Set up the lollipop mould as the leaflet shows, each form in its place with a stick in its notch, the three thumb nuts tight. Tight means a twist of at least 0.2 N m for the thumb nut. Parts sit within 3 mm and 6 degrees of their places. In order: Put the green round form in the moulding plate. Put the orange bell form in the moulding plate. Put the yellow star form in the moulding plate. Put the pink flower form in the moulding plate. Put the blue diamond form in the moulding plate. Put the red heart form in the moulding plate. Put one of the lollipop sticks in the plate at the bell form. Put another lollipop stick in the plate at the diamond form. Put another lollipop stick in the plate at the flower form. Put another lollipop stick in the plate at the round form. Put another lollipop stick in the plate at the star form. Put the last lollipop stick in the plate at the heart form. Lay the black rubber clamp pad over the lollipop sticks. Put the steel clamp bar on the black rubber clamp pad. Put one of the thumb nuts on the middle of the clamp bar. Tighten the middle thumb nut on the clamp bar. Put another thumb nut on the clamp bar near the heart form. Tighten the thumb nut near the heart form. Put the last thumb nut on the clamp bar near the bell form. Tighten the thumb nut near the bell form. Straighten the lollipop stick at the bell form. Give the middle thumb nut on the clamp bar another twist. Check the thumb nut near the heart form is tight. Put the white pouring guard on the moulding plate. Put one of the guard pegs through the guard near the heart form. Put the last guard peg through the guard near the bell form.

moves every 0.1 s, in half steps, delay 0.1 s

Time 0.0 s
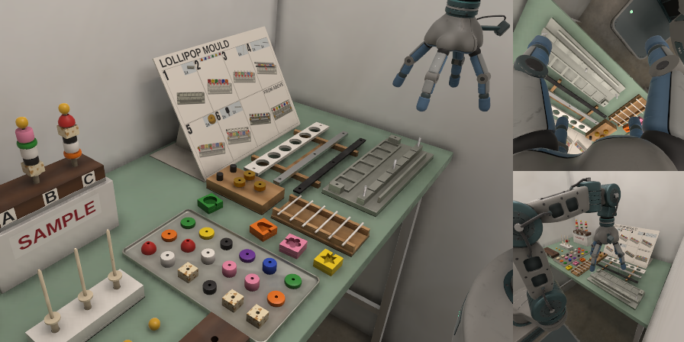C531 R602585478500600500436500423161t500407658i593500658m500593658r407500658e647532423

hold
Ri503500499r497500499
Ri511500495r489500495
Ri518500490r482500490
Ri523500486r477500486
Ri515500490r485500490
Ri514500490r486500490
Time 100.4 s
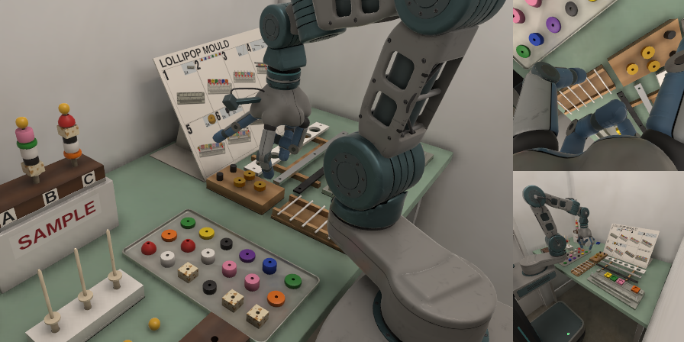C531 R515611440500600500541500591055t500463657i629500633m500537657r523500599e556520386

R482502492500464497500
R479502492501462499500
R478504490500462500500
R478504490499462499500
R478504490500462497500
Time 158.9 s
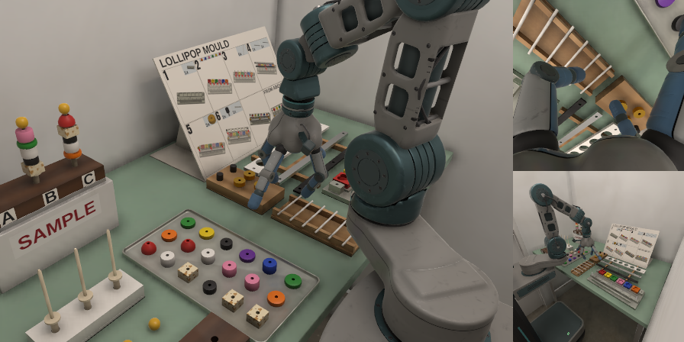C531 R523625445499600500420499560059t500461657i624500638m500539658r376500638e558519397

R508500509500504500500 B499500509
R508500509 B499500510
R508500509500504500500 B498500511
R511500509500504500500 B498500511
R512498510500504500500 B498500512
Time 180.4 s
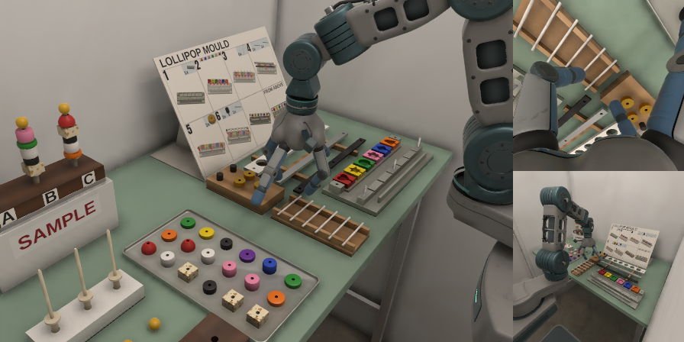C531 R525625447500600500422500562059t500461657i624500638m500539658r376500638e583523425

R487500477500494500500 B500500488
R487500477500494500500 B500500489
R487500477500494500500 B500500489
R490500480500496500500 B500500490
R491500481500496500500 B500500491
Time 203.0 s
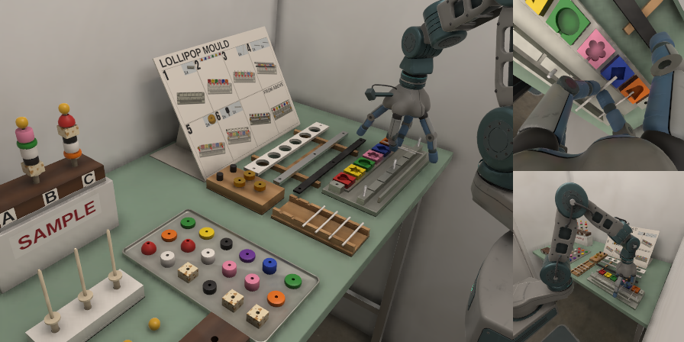C531 R596633506498600501562500578000t500491657i598500655m500509657r402500655e614524450

R504518504
R503516500
R501510499
hold
hold
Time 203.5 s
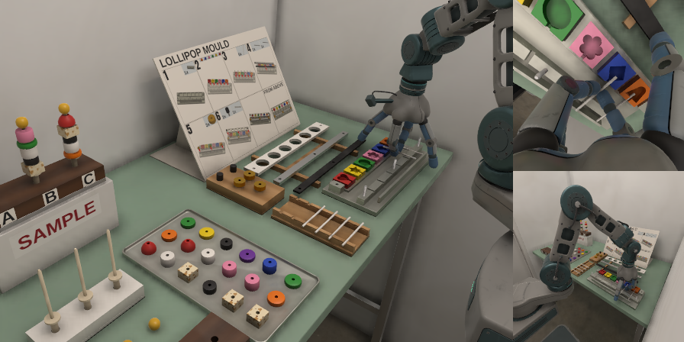C531 R597636506499600502563499578000t500491657i598500655m500509657r402500655e614525452

hold
R499502499
R499504499
R499504499
R499506499
R500506500
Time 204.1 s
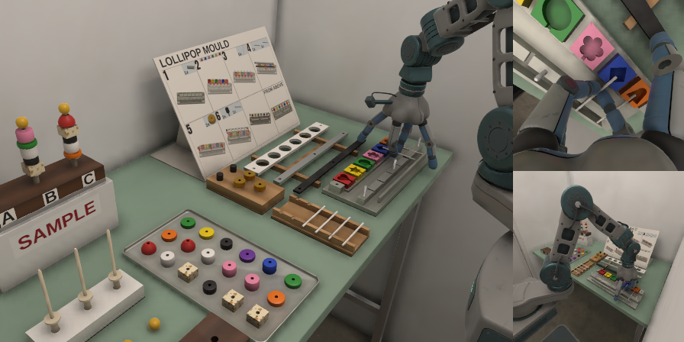C531 R597637506499600502563499578000t500491657i598500655m500509657r402500655e613525452

R500506500
R500504500
R500504500
hold
hold
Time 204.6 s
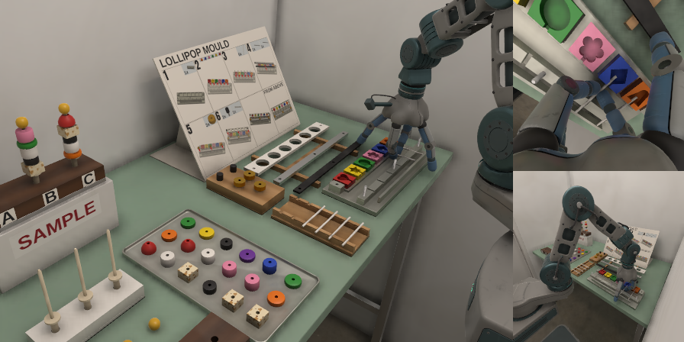C531 R597638506499600502563499578000t500491657i598500655m500509657r402500655e613525453

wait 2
Rt500503499m500496498
Rt500501500m500501500
Rt500498500m500502500
Rt500496500m500504500
Rt500493500i507500496m500506500r492500496
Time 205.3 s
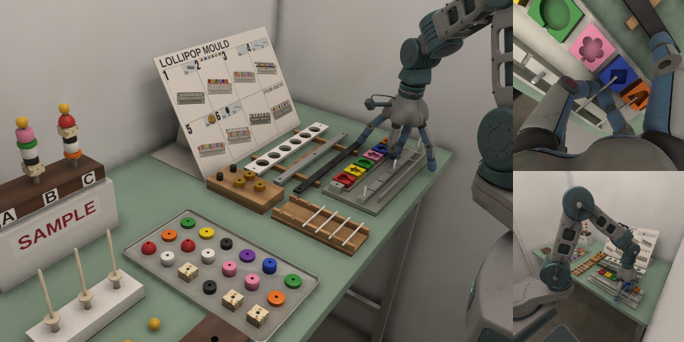C531 R597638506499600502562499578003t500489657i598500655m500511657r402500655e613525453

Ri515500491r483500491
Ri515500491r482500489
Ri514500491r485500489
Ri511500492r491500493
Ri510500492r494500495
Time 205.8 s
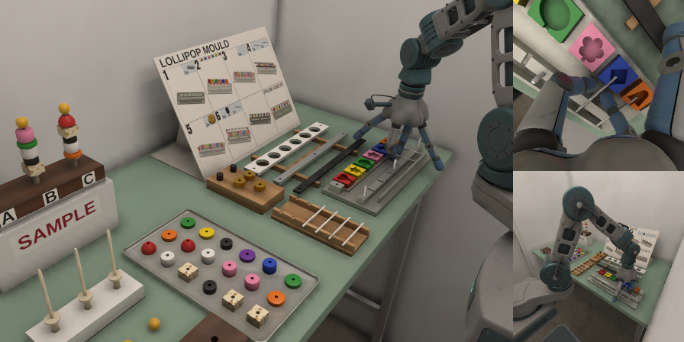C531 R597638506499600502562499578015t500483657i613500647m500517658r385500646e613525453

Ri507500494r494500495
hold
hold
R500490500
R497478497i501500499
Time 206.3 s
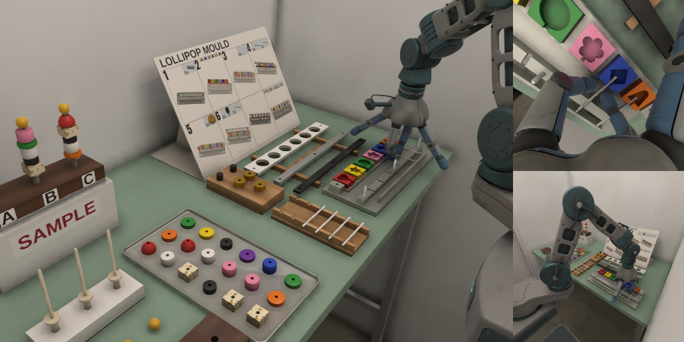C531 R597638506499600502563500578015t500483657i623500639m500517658r377500639e613525453

R489466485499498501500
R477464472499494501500
R464466457500488500500e499486457
R453470448499480499500
R454482447496474498500
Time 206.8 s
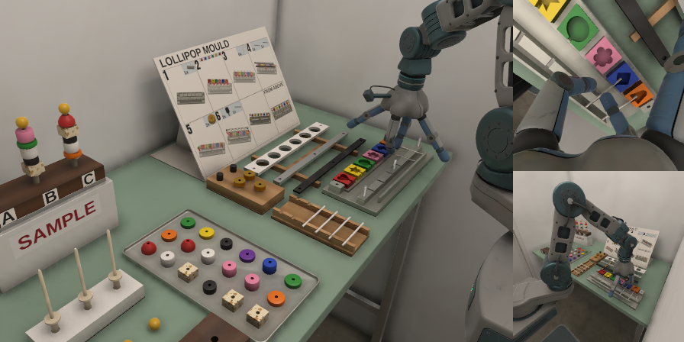C531 R591630499498600502557500582015t500483657i624500638m500517658r376500638e613521443

R454492450494468500500
R456498451494466500500
R457500453496464498500
R457502453496464498500
R457500453496464498500
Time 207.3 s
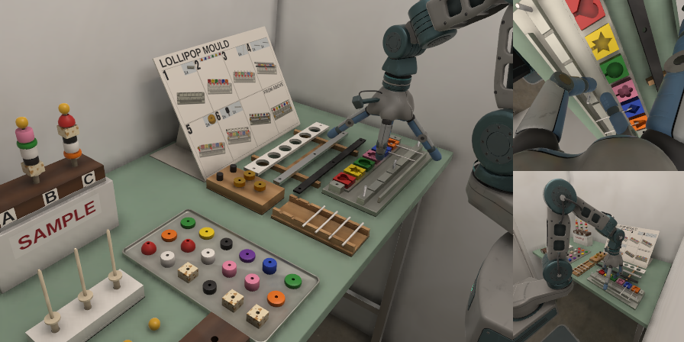C531 R579628486500600498530502595015t500483657i624500638m500517658r376500638e609520437

R458500454497464500500
R458500454497464500500
R455500454496464498500
R455498454496466498500
R455498454496466498500
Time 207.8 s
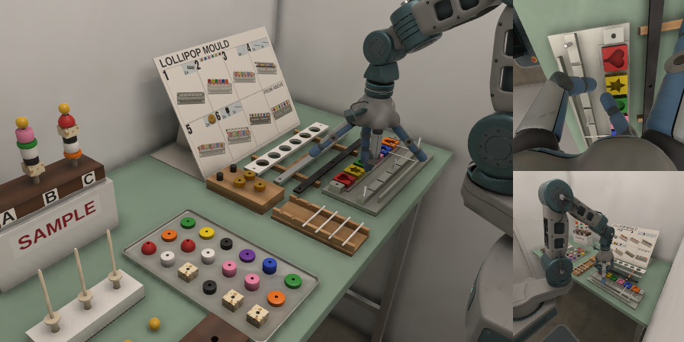C531 R567628473502600495496505600015t500483657i624500638m500517658r376500638e605520432

R457500453494464500500
R458500454494464500500
R458500454497466500500
R458500454497466500500
R460500456496466498500
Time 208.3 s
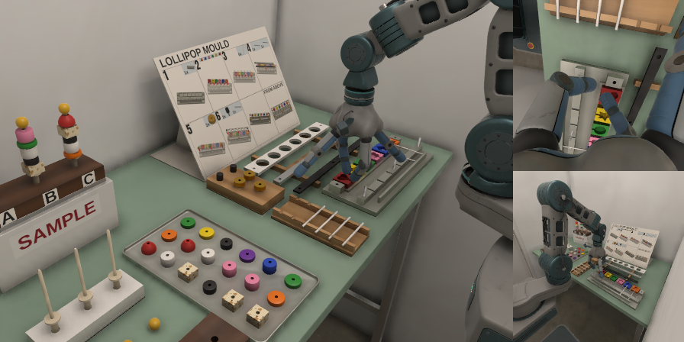C531 R557628462505600493468508594015t500483657i624500638m500517658r376500638e600520430

R462500459496468498500
R464500460497470500500
R468500462497472500500
R469500463497474500500
R470500467497476500500
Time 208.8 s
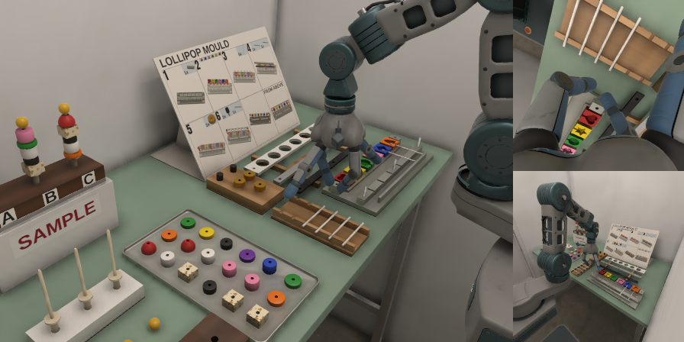C531 R547628450508599492442511580015t500483657i624500638m500517658r376500638e594521427

R470502470497478500500
R474506472497480500500
R476510473497482500500
R477516475500486500500
R478520476500488500500
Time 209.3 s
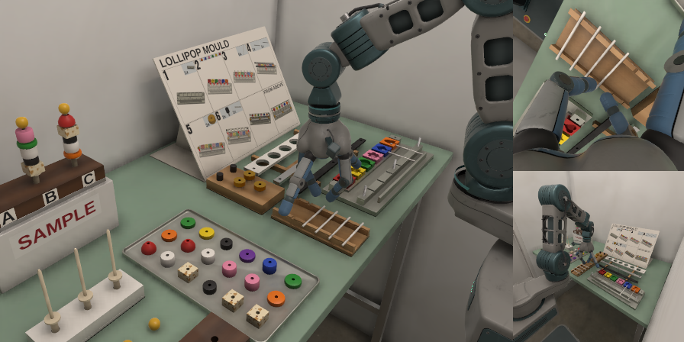C531 R540629442510599491427513567015t500483657i624500638m500517658r376500638e587522426

R480522478500490500500
R484522482499492501500
R489522488
R495522494500498500500
R497520497500498500500
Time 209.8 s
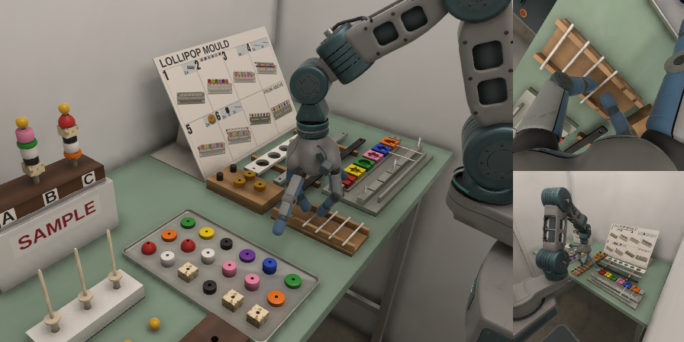C531 R535635437511599492421514560015t500483657i624500638m500517658r376500638e580524425

R499518499
R500514500
R500510500
hold
hold
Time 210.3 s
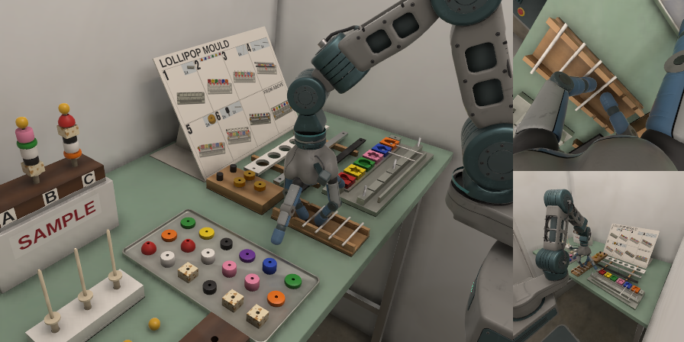C531 R535639437511599492421514560015t500483657i624500638m500517658r376500638e578525425

hold
Rt500505500m500495500
hold
Rt500505500m500495500
Rt500505500m500494500
Rt500505500m500495500
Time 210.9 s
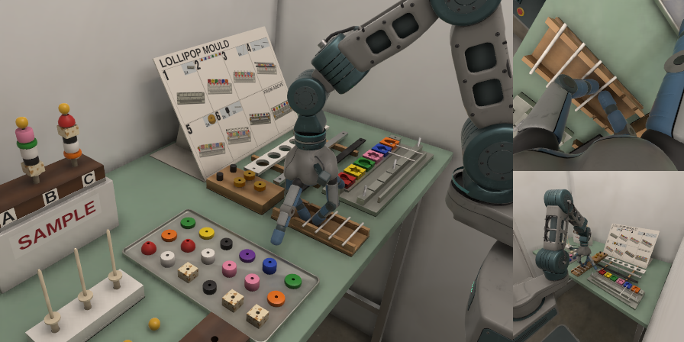C531 R535639437511599492421514560004t500489657i624500638m500511658r376500638e578525425

Rt500505500m500494500
Rt500502499i499500501m500496498
Rt500504496i495500504m500491494r502500502
Rt500506496i493500506m500490493r507500506
Rt500507496i493500506m500489494r507500506
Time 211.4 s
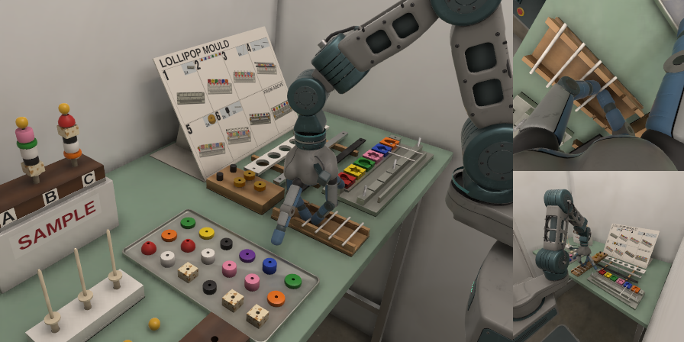C531 R535639437511599492421514560000t500490657i620500641m500509657r378500640e578525425

Ri493500505m500490495r507500506
R501496501i493500505r507500505
R501492501i493500505r507500505
R500484500i493500505r507500505
R500476500i493500505r507500505
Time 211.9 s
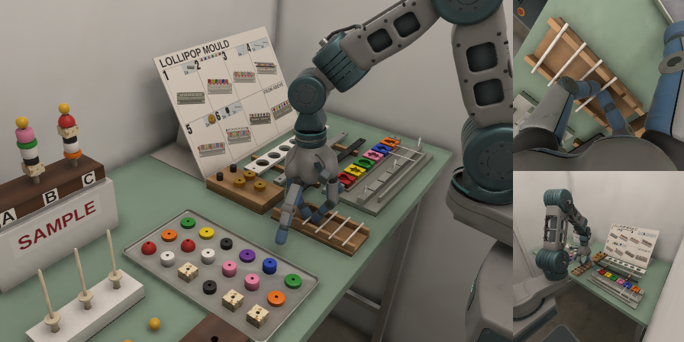C531 R535638437511599492421514560000t500491657i610500649m500509658r389500649e579525425

R503472503i493500504r507500504
R507468507500502500500i493500504r503500502
R512466513500506500500i493500504
R518468519500510500500i493500503r502500501
R523476525501516499500r501500501
